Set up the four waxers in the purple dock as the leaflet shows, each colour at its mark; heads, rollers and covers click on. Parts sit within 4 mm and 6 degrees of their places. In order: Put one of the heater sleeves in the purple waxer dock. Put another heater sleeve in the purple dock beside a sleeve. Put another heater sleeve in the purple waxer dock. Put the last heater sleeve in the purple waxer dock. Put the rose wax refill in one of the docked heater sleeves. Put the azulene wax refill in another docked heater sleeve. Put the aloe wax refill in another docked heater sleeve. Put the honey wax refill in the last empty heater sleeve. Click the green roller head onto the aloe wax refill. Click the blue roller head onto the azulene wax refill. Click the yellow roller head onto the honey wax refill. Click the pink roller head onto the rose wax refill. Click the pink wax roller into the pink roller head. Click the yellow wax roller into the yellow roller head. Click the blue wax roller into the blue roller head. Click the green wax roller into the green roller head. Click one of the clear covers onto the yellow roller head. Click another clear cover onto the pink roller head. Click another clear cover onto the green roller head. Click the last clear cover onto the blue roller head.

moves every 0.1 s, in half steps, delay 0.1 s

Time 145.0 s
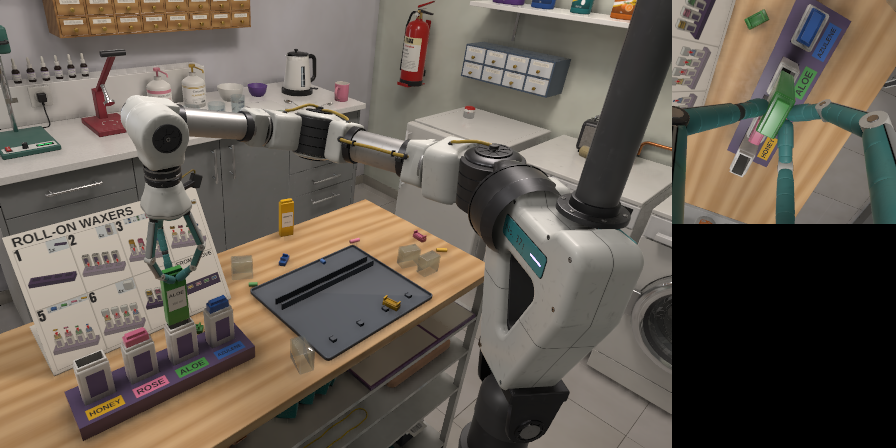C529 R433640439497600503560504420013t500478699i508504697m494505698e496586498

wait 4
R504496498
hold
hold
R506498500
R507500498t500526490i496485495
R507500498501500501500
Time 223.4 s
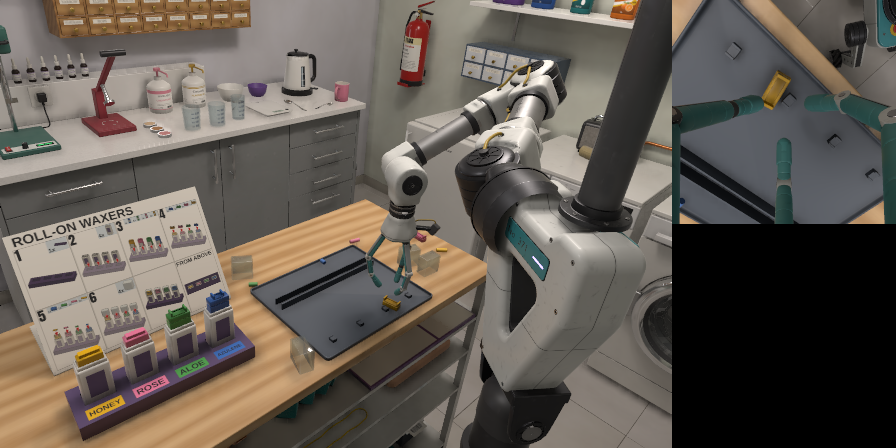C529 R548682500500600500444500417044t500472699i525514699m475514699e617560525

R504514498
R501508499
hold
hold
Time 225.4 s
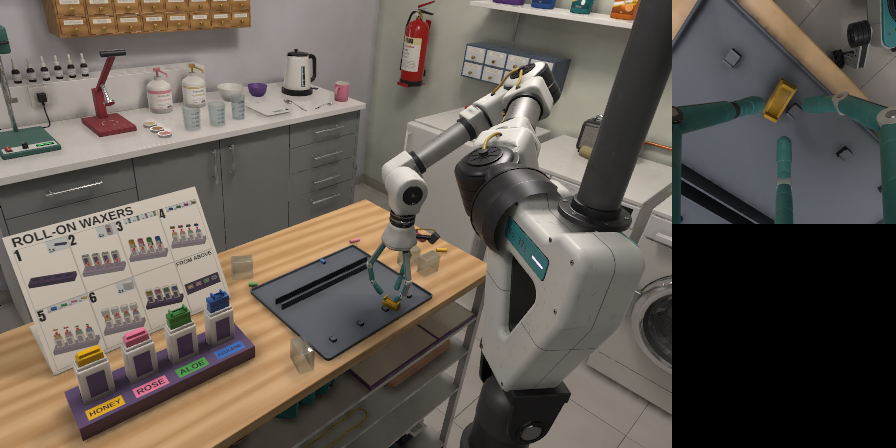C529 R548688501500600500442500418041t500473699i523513699m477514699e614562526

R496508499
R496508499
R497508497
R499510499
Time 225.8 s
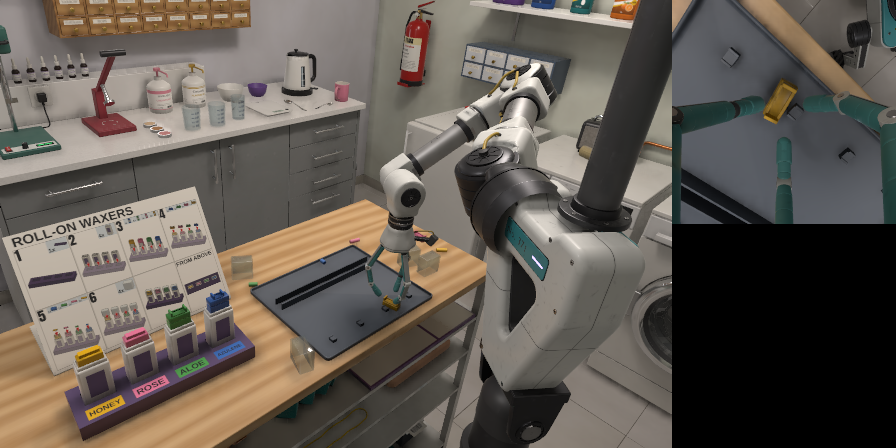C529 R547690501500600500442500418042t500473699i523514699m476514699e613563527

R500512500
R501512499
R500512497
R498510496
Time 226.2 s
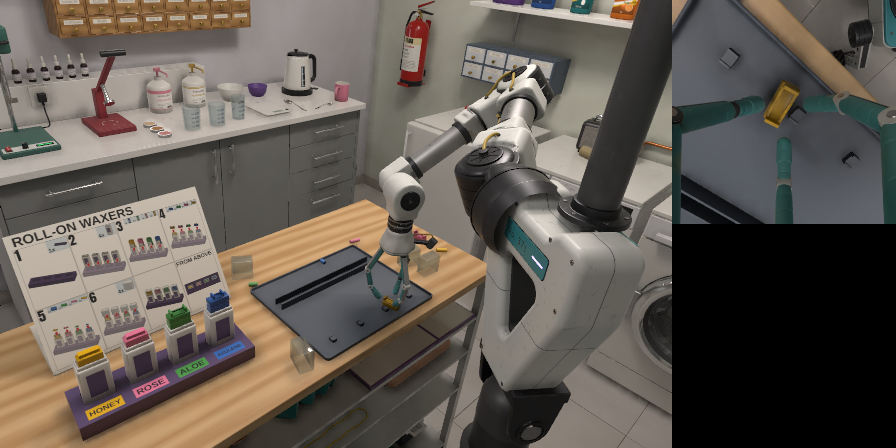C529 R548692501500600500442500418042t500473699i523514699m476514699e611564528

R500510497
R500510497
R500512497
R500512497e493512505
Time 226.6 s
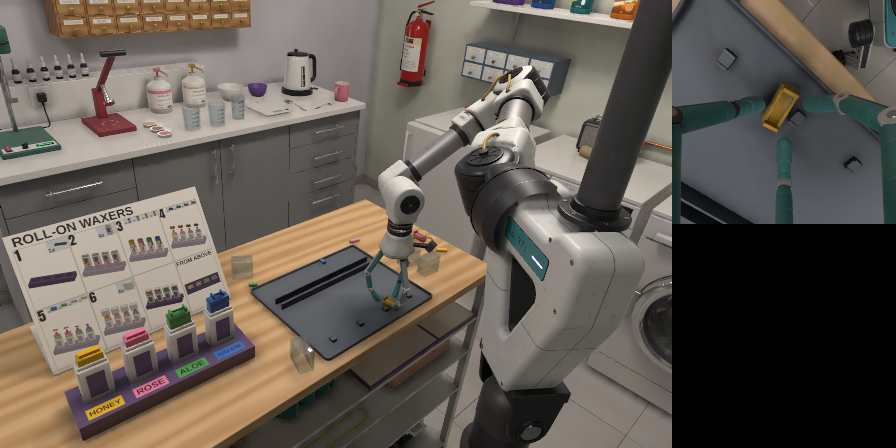C529 R547694501500600500442500418042t500473699i523514699m476514699e610565529

R500512497e496512504
R500508497
R500506497
R500504497
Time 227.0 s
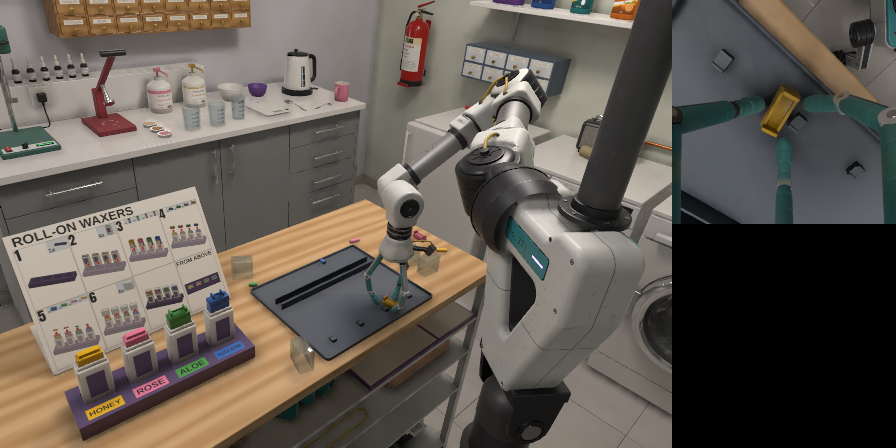C529 R547697501500600500442500418042t500473699i523514699m476514699e609566530

hold
R500502497
R500502497
R500504497
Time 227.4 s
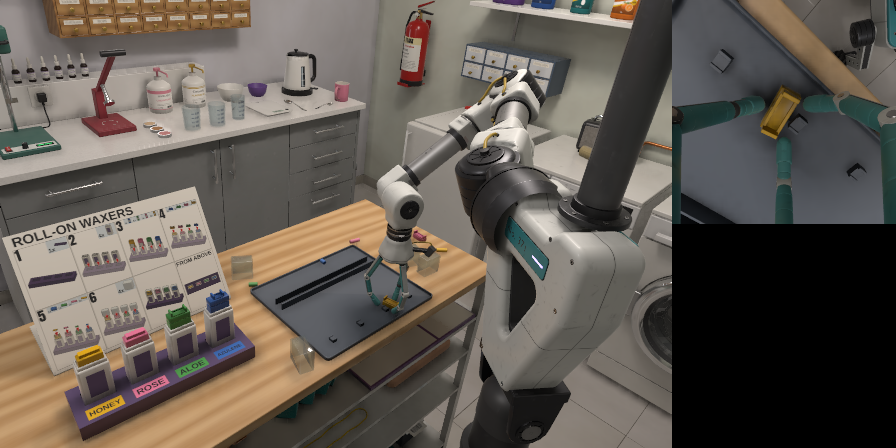C529 R547697501500600500442500418042t500473699i523514699m476514699e608567530

R500504497
hold
R500498497
Rm500500501
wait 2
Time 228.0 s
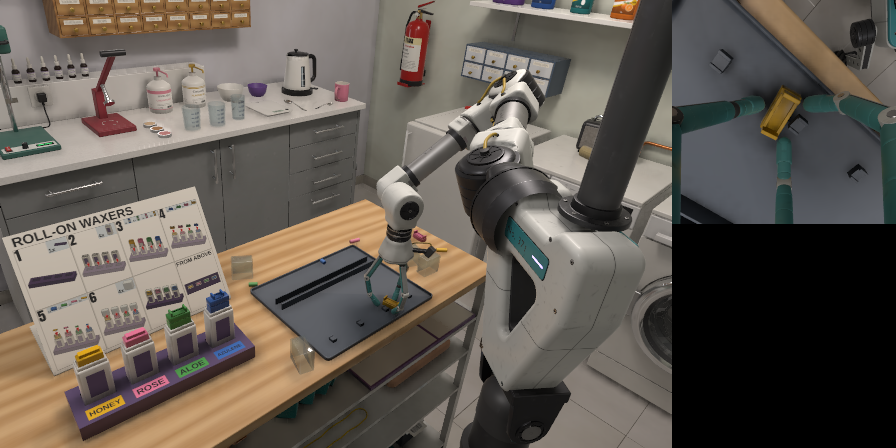C529 R547698501500600500442500418042t500473699i524514699m476514699e608567530

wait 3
R500498497
R501496499
R503496500
R504498501t500502500i498499500m503498499
R506498505t500506498i492496498m509495497
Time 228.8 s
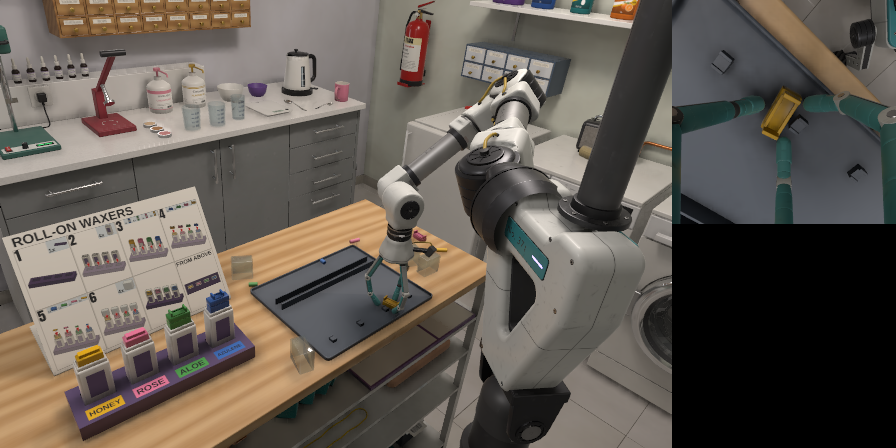C529 R548697501500600500442500418042t500473699i524514699m476514700e609567530

R507498507t500499500i500500501m501499500
R509498505t500503499i496497499m505497499
R509498505t500499501i501500501m498501501
R509498505i497498500m502499500
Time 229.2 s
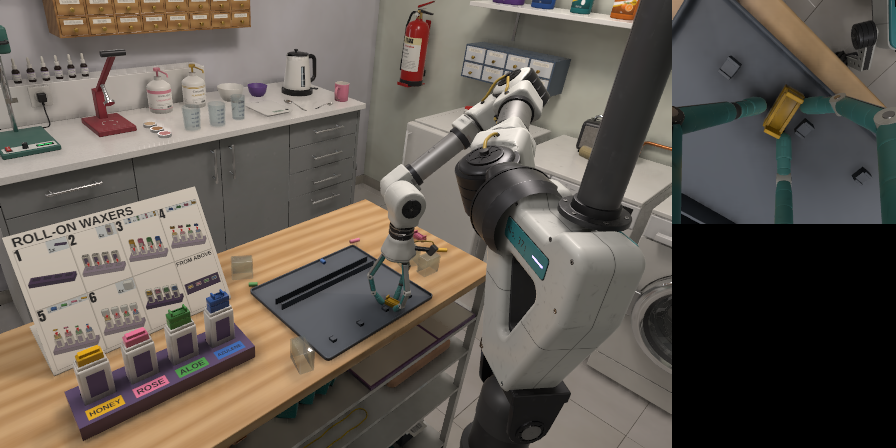C529 R549697503500600500442500418032t500476698i519511699m482510699e610566529

R509498505t500504499i493496498m506497498
R510500504t500503501i499500501m500500501
R509500502t500503501i500500501m500500501
R506498503t500499500i499499500m500499500
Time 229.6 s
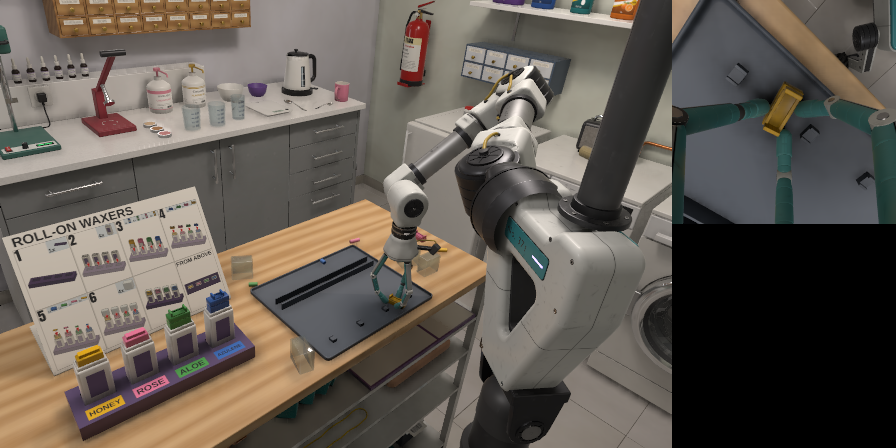C529 R551697504500600500442500418027t500478699i516510699m484510699e611564528

R503498503t500506498i491494497m509495497
Rt500509497i488493496m513493496
Rt500507498i493496498m507495498
Ri497497499m504494499
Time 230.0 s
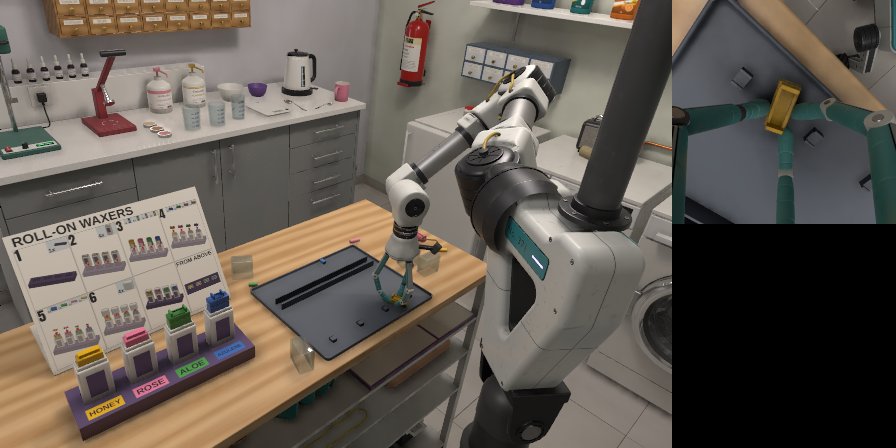C529 R552698505500600500442500418019t500479699i510507697m489509698e612564528

Rt500505499i500498500m501494499
Rt500504499m501494499
Rt500507498i498496499m503493498
Rm504493498
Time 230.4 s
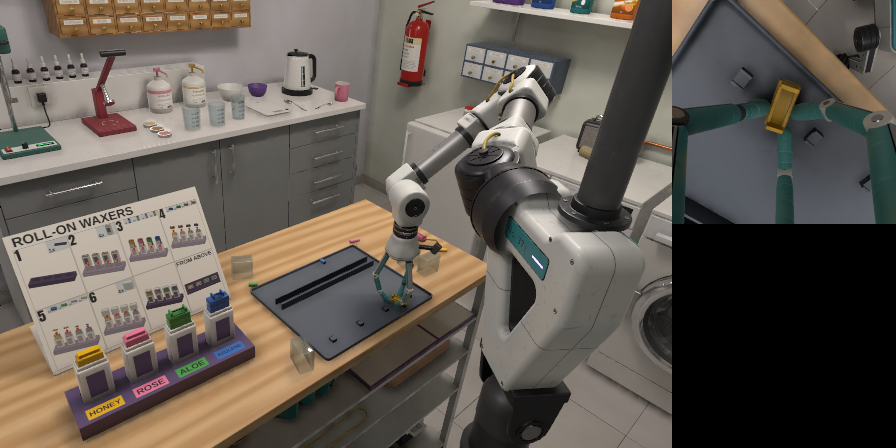C529 R552698505500600500442500418020t500479699i511507698m487508698e612564528

Rt500508498i497496499
hold
Ri495494498m504497499
hold
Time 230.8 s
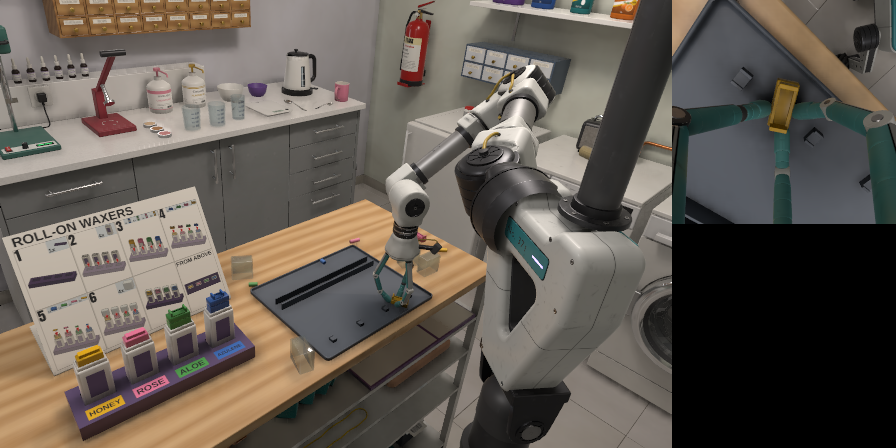C529 R552698505500600500442500418018t500481698i512507698m487505698e612564528

hold
Ri494493497m505497498
hold
Ri494492497m506496498
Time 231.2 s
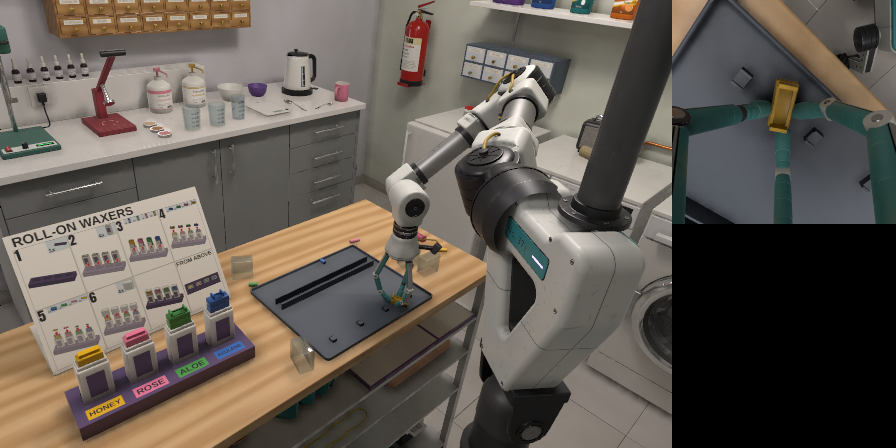C529 R552698505500600500442500418018t500481698i512507698m488506698e612564528

Rt500507498
Rt500508498
Ri493493497m505497498
hold
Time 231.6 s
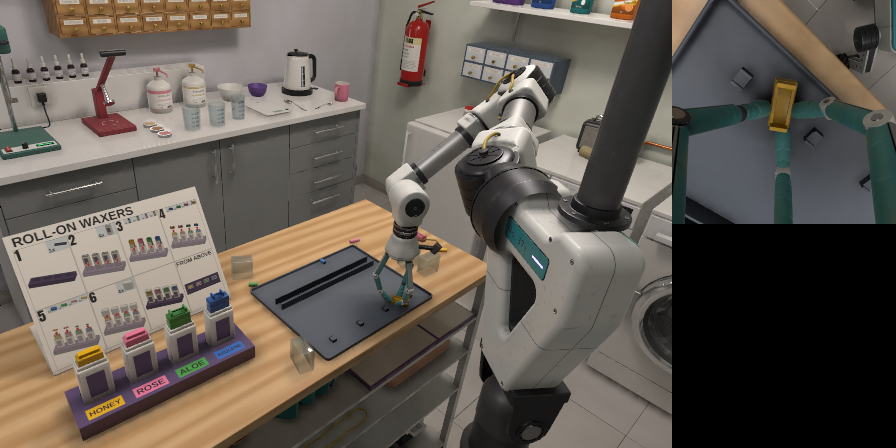C529 R552698505500600500442500418018t500480698i512506698m489505698e612564528

Ri493492497
hold
hold
R494496500
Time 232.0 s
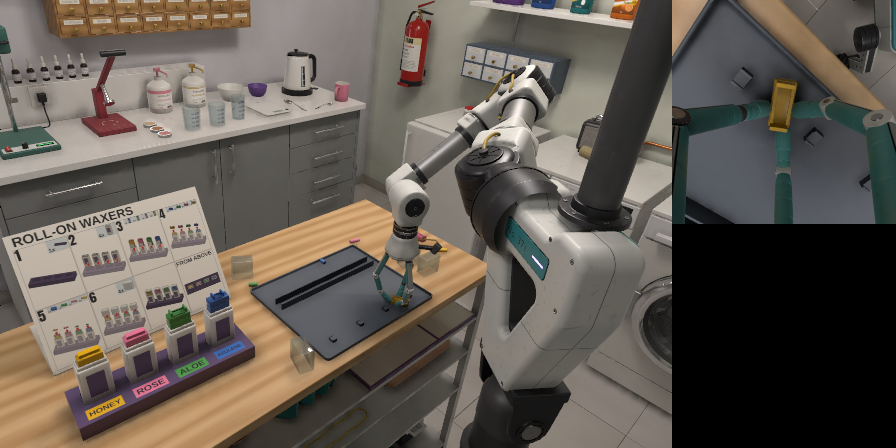C529 R552698505500600500442500418018t500480698i512506698m489506698e612564528

R489494506
R479494514
R474496520
R471496520
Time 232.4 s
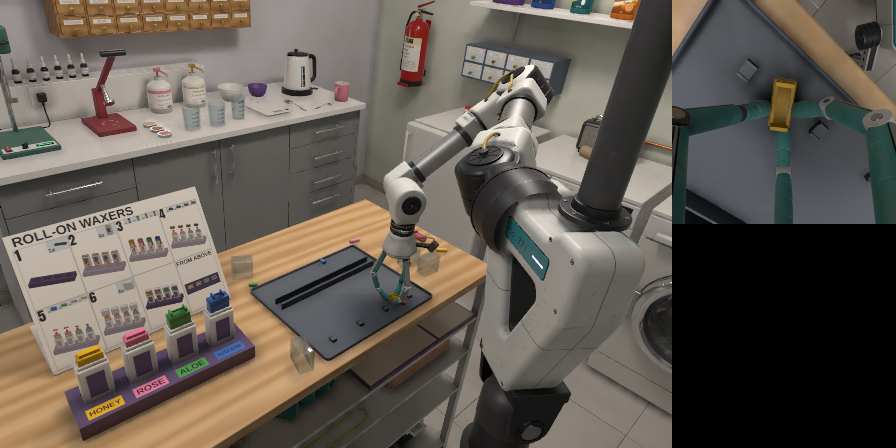C529 R549697507500600500442500418018t500480698i512506698m489506698e611564528

R474498520
R479500514
R484500512
R489500506
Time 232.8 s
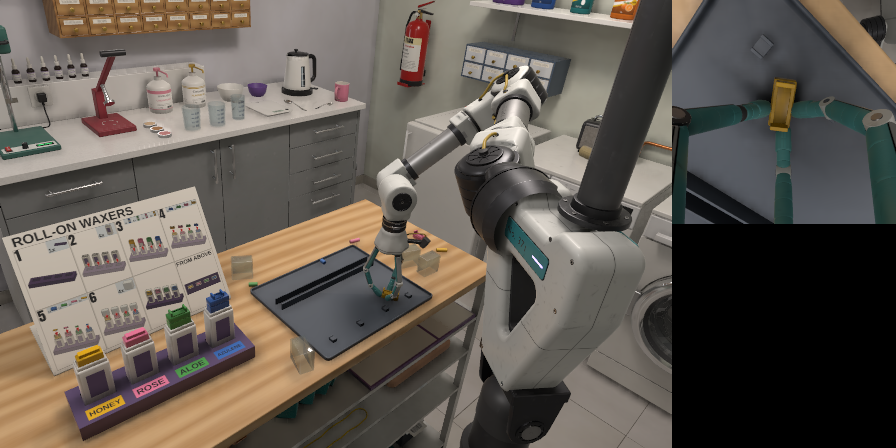C529 R545697510500600500442500418018t500480698i512506698m489506698e609565529

R493500505
R496500502t500509498i492491496m503496499
hold
hold
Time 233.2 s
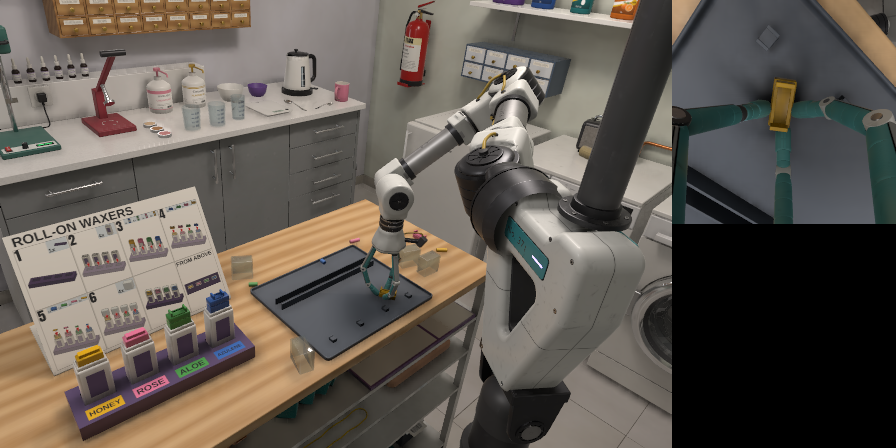C529 R544697512500600500442500418018t500481699i512506698m489505698e608565530

hold
Rt500506498i494493497m503498499
Rt500502499i498498499m501499499
Rt500499500i501500500m499500500
Rt500499500i501501500m499501500
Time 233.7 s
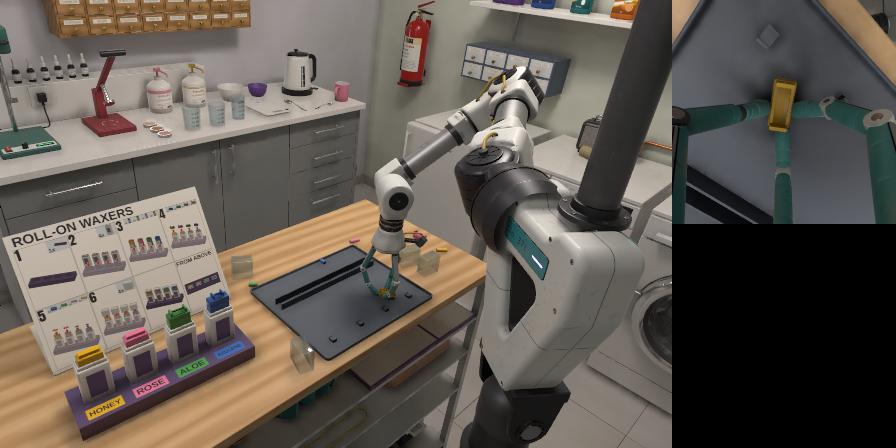C529 R544697512500600500442500418019t500480699i513506698m488506698e607565530

Rt500498500i502501500m498501500
Rt500498500i502501500m497501500
Rt500495500i506503500m493504500
Rt500490501i512507501m488508501
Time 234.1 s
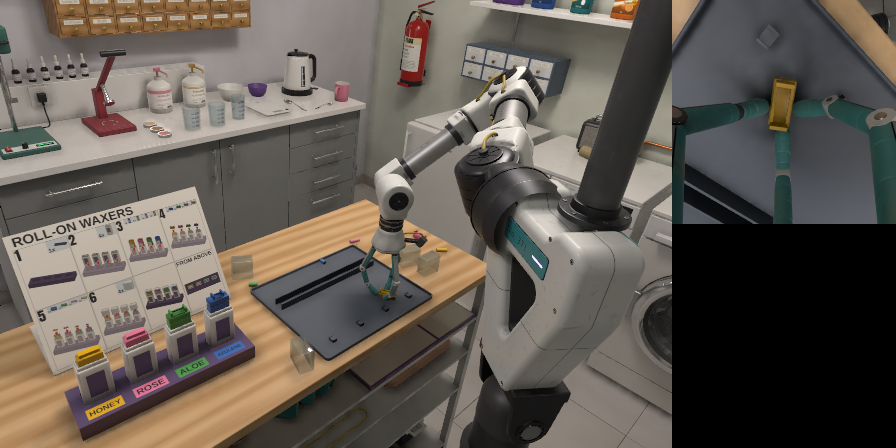C529 R544697512500600500442500418025t500477699i515508698m486507698e608565530

Ri511507501m489508501
Rt500496500
hold
Rt500501500i501501500
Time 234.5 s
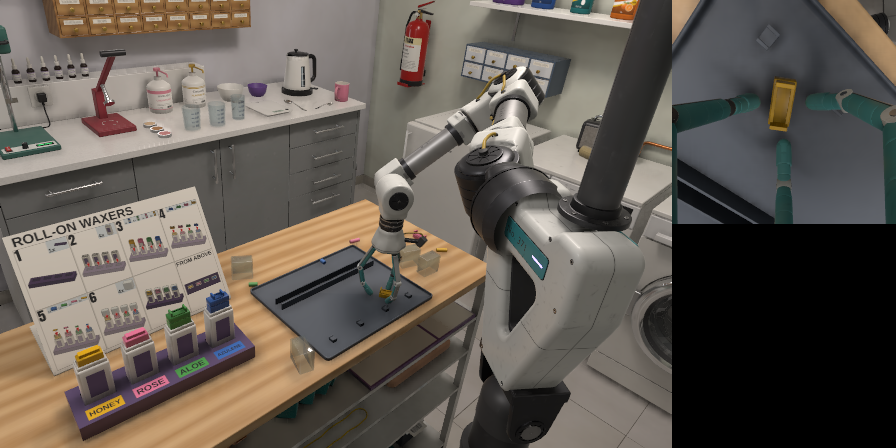C529 R544697512500600500442500418049t500469699i527515699m474515699e608565530

Rm499501500
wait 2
R500498497500498500500t500503499i496498499m503498499
R501498496500492500500t500507498i491495498m509495498
R505498494500486500500t500502500i498499500m501499500
R508498494500478500500t500497501i503502501m497501501e504500498
R511496494501474499500m495503502
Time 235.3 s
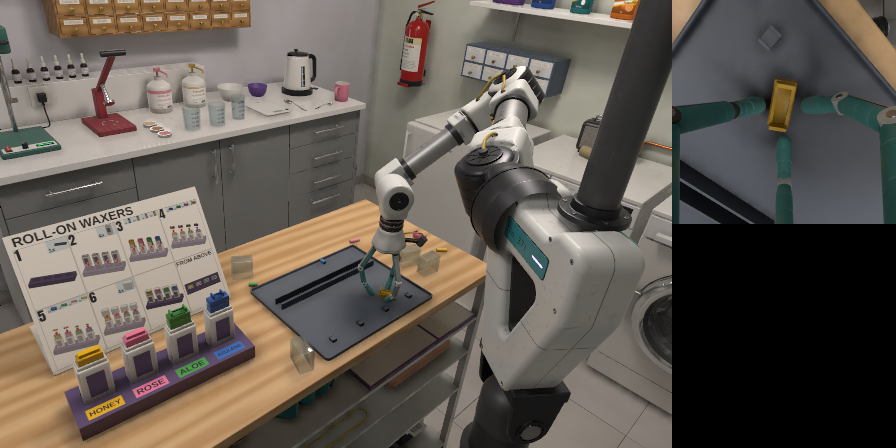C529 R544697511500600500446500416037t500474698i521512698m479512698e607565530

R511496494501472501500
R511496494501472501500
R510498495500474500500
R507498495500478500500
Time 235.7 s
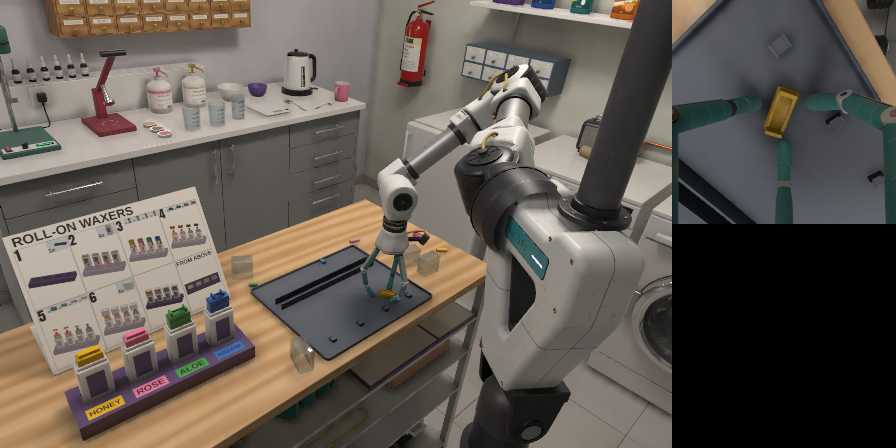C529 R546697511500600500460500408048t500469699i526515699m474515700e609564529

R504498496500482500500
R504498496500486500500
R504498496501490499500
hold
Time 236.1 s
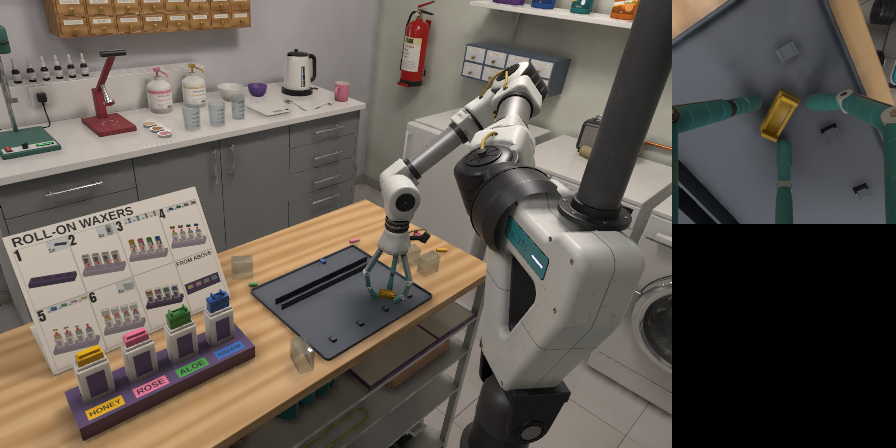C529 R547697511500600500472500404048t500469699i526515699m474515700e609563529

R500498497500498500500
R500498497
hold
hold
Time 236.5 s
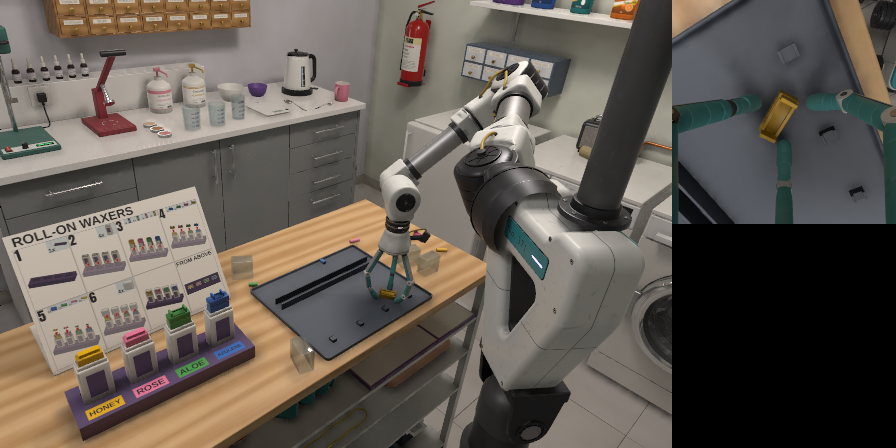C529 R547697510500600500475500403048t500469699i526515699m474515700e608562529

Rt500505500i496498500m505497500
hold
Rt500505500i496498500
Rt500505500i496498500m505497500
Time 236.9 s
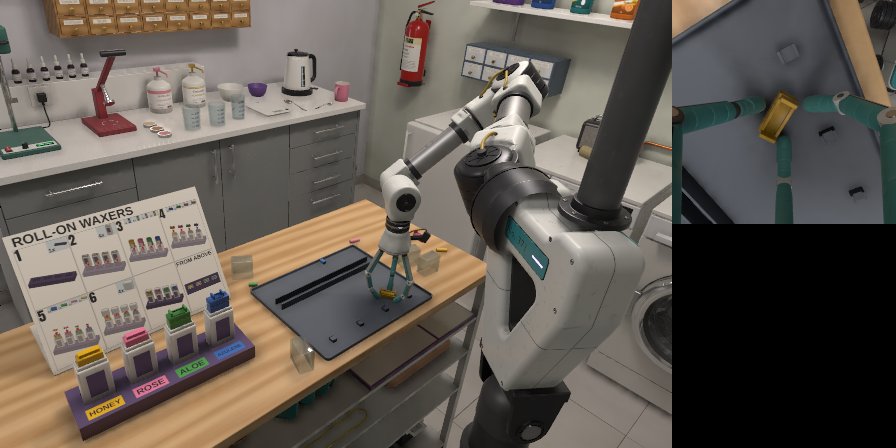C529 R547697510500600500474500403039t500474699i523513699m478513700e608562529

Rt500505500i496498500
Rt500505500i496498500m505497500
Rt500505500i496497500m505497500
Rt500500501i496497500m505497500
